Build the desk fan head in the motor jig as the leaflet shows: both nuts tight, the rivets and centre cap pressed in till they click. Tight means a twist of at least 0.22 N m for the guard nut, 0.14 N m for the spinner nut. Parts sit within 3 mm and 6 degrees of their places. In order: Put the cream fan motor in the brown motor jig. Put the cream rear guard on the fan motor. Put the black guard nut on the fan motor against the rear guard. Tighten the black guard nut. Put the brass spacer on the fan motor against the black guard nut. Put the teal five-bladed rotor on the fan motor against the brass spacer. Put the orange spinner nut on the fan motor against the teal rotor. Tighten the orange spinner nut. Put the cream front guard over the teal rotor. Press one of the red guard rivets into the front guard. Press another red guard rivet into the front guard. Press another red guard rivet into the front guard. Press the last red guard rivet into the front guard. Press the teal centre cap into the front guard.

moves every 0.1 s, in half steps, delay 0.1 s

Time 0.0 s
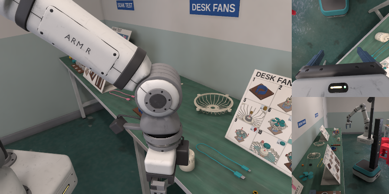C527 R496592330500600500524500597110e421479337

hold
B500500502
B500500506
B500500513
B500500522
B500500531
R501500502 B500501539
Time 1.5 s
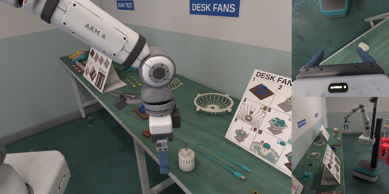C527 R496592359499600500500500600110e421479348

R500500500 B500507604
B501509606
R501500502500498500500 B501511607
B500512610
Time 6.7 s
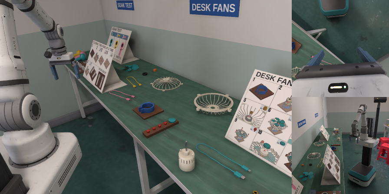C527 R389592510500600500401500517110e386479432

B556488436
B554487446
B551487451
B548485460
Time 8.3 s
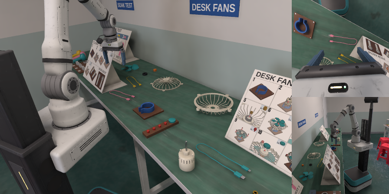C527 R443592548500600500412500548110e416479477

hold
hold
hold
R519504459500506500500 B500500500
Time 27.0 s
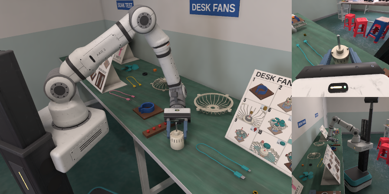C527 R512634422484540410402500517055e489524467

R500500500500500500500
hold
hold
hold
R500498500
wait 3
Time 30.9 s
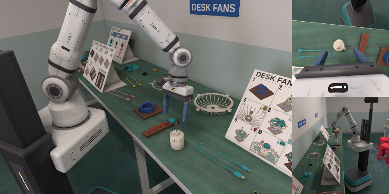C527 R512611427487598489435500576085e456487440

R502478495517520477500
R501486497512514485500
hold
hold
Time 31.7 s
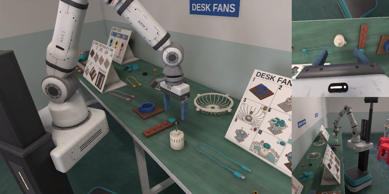C527 R512608426499600500444500583085e448483437

R499576492500500500490
R500586494
R501580496
R501570497
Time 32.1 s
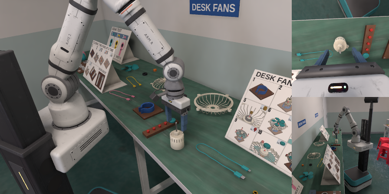C527 R512623425499600500444500583075e457488435

R499560498
R498554501
R500540500
R502520499499500498503
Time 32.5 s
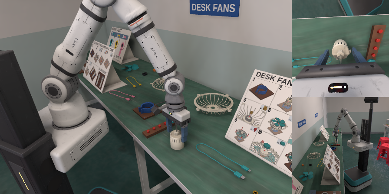C527 R512635425499600500444500583075e466495433

hold
hold
R498498501500500500463
hold
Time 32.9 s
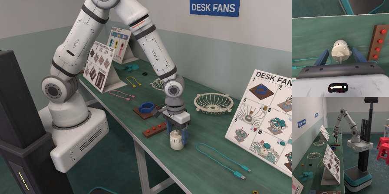C527 R512636425500600500444500583078e468496433

hold
R500500500
hold
hold
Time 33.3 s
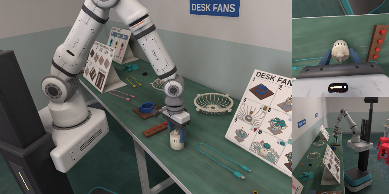C527 R512636425500600500444500583055e468496433

hold
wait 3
R498470507500492500500
R496440518500480500500
R487422541500460500500
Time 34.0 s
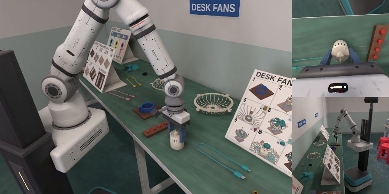C527 R512635425500600500443500582054e467495434

R475430562500442500500
R467440575501430502500
R461450582501426502500
R460464584500424500500
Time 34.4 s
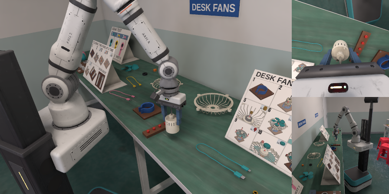C527 R508621436500600499418500557054e454486441

R461480586500424500500
R463492592501426502500
R464498596501426502500
R465500599501426502500
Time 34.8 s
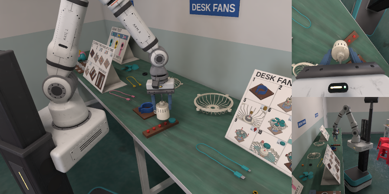C527 R500616453500600499400500508054e446482449

R465500597502424499500
R463500598503424501500
R463502598503424501500
R463506598500426500500
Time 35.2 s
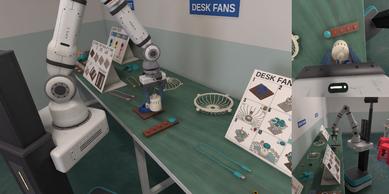C527 R493616472500600499410500457054e442481457

R464514596500426500500
R466518589502432499500
R470522576503440501500
R480530552503460501500
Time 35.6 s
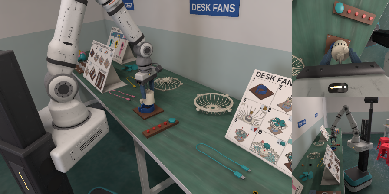C527 R486618491501600499441499419054e441482466

R490536527500480500500
R496526508500494500500
hold
hold
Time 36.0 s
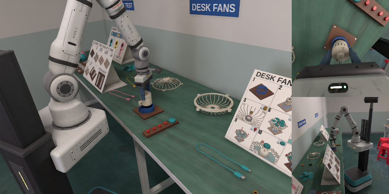C527 R483625498500600499458499409054e444485472

hold
hold
R503500501
R506502504502504499500
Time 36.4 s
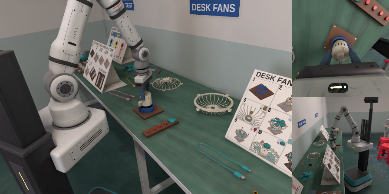C527 R483625498500600499458499409054e444485472

R508506506
R506508504500504500500
R501508504
R499504503
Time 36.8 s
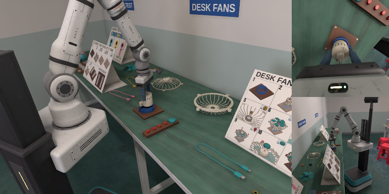C527 R484626499500600500456500410054e446486473

R498502501
R498502501
R500504500
R500504500
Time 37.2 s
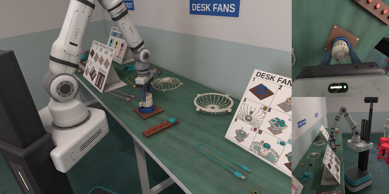C527 R484627499501600500456500410054e447487474

R500506500
R498506501
R499510503
R499514503
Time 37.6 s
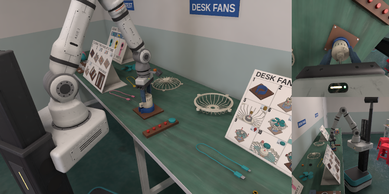C527 R484628499501600499455500410054e447487475

R501498502
hold
hold
hold
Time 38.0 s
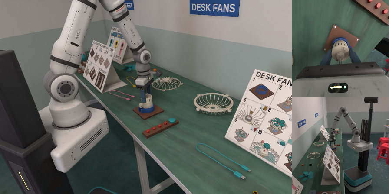C527 R484628499500600499456499410054e447487475

hold
hold
R501498502
R500494500502498499500
